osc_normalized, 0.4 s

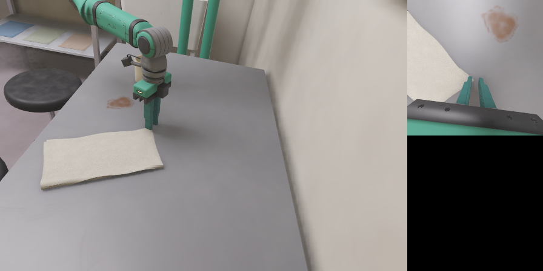R 449 -66 16, 0 0 -100, -92 39 0, 20. Camera 1142 65 583, -77 5 -64, -7 98 16

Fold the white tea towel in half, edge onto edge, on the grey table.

[-0.012, -0.007, 0.100, -0.001, -0.007, 0.001, 0.39]
